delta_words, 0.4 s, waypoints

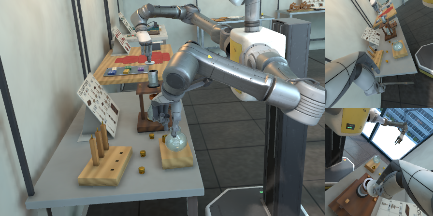R -98 360 1708, 1 100 0, 20 0 -98, 3, tips 16 37 135, 17 62 136, 7 48 68, -11 47 60. L -7 412 906, 0 100 0, 47 0 -88, 20, tips 14 -25 134, 16 -77 135, 7 -47 80, -11 -44 71. Base. Camera 727, -3 35 94, 100 7 0

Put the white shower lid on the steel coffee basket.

R right 13 down 20 near 21 ccw 5 tipright 1 close 3t499509498i501491498m500500500r500500500 L right 0 close 1t500500500i500500500m500500500r500500500 B500500500
